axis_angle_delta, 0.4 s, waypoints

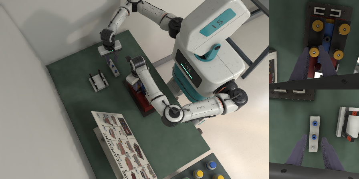R 408 -365 924, 0 0 -100, 100 -8 0, 38. L 358 -126 947, 0 0 -100, -96 -28 0, 25. Base. Camera 632 372 2118, -19 -38 -91, -88 48 -1

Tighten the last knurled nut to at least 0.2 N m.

right position: 0.0 0.0 0.0; rotation: 0.01 -0.12 -0.99 0.8
left position: 0.0 0.0 0.0; rotation: -0.01 0.00 1.00 0.3; gripper: 4.0
base: 0.0 0.0 0.0
